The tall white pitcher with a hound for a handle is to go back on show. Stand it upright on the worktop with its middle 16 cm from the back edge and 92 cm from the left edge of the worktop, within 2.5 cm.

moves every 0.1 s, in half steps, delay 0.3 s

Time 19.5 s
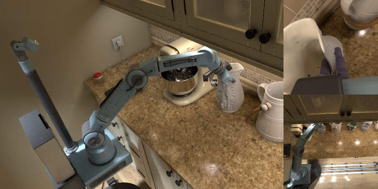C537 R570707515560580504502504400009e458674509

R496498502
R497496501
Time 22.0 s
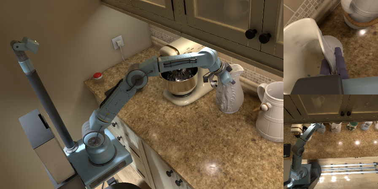C537 R570709515559580504502504400009e458674510

hold
hold
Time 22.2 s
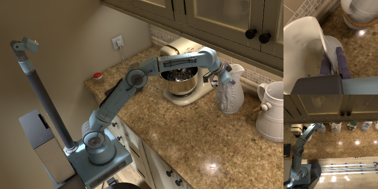C537 R570709516560580503501503400017e458674510

R500502500
hold
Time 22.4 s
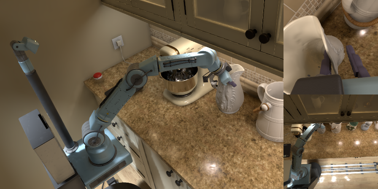C537 R570709516560580504501504400032e458674510

hold
R500500500
R500496500499500497500
R498492499499500494500
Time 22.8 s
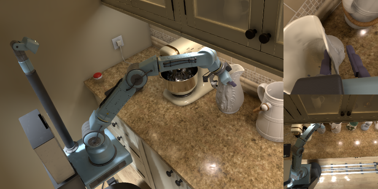C537 R570709516560580504501504400032e458674510

R497488501500500493500
R497486501500500493500
R497484501501500491500
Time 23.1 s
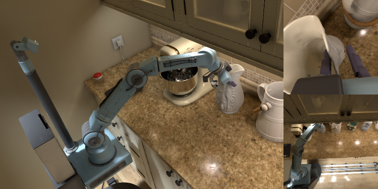C537 R570709516561580504501504400032e457674510

R496482500500500488500
R491478499500500486500
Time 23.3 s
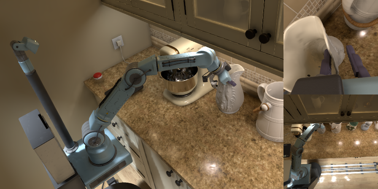C537 R569708516563578504501504400032e456672510

R491478499500502486500
R489478498501502487500
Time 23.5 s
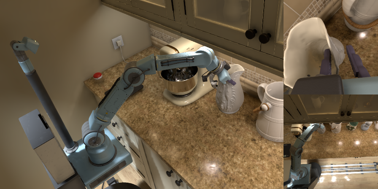C537 R569706516565576504502504400032e455671510

R487476501501500487500
R485474502499500487500
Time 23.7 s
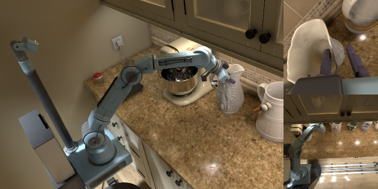C537 R568704516569572504502503400032e452668510

R482474503499500487500
R480476502500500488500
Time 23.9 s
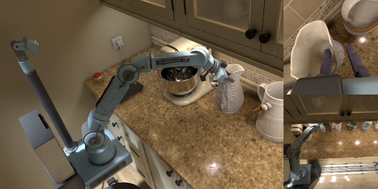C537 R567701516573569504501504400032e449665510

R475476498501500491500
R471478498500500493500
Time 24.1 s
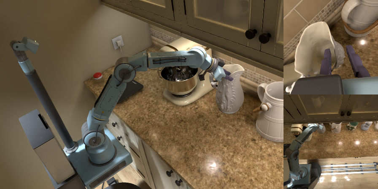C537 R566698516576565503502503400032e445663511

R465480495
R459482493500500496500
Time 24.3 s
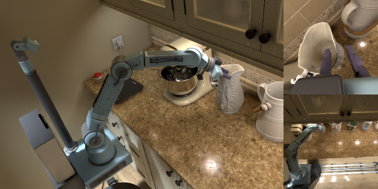C537 R563696516579561503502503400032e442660511

R456484491
R451486488
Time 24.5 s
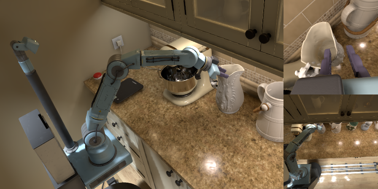C537 R560693516581559503502503400032e438657510

R448488481
R445492479
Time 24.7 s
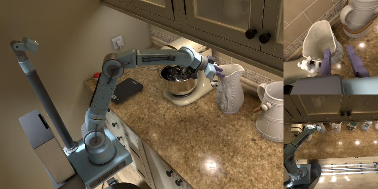C537 R556691515581558504502504400032e433655509

R442492475
R441494474
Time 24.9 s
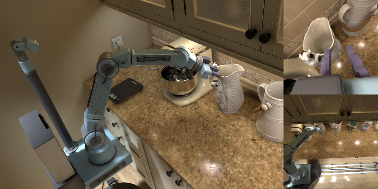C537 R551690514582557504502504400032e428652508

R441496470
R445496468
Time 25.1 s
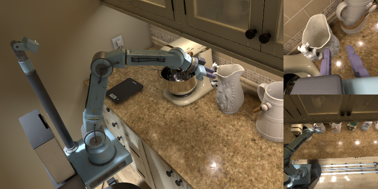C537 R545689512582557504502504400032e422649506

R451496469
R454498468
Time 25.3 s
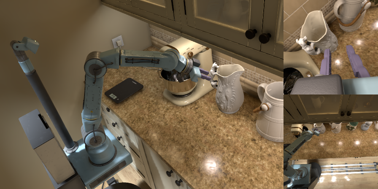C537 R538688509582557504502504400032e416646504

R458498469
R461498468
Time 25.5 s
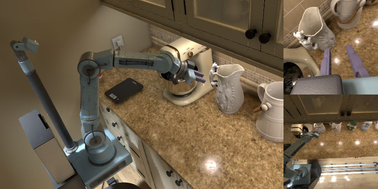C537 R532688505582557504502504400032e410645501

R466498471
R473498478
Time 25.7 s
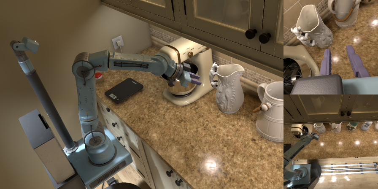C537 R527687502582557504502504400032e405643499

R482500484
R489500488
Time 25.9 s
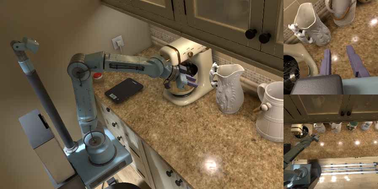C537 R522687498582557504502504400032e400642497

R494500494
hold
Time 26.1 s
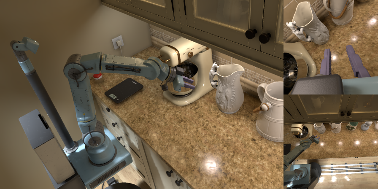C537 R519687496582558504502504400032e397642496

R500500500
hold
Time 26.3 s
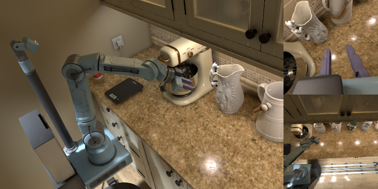C537 R518687495582558504502503400032e396642496

hold
hold
hold
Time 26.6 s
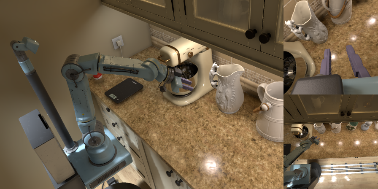C537 R518687494582558504502504400032e396642496

hold
hold
R500502500
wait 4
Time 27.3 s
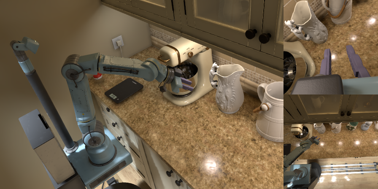C537 R518687494582558504502504400032e396642496

hold
hold
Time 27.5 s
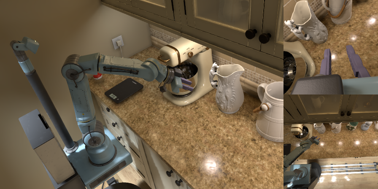C537 R518687494582558504502504400032e396642496

hold
hold
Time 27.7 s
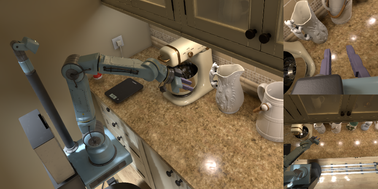C537 R518687494582558504502504400032e396642496

hold
hold
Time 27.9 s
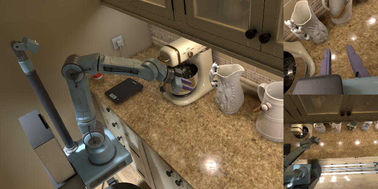C537 R518687494582558504502504400032e396642496

hold
hold
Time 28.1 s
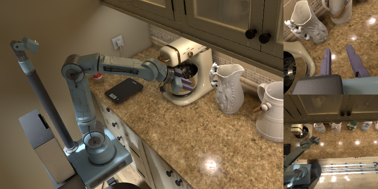C537 R518687494582558504502504400032e396642496

done
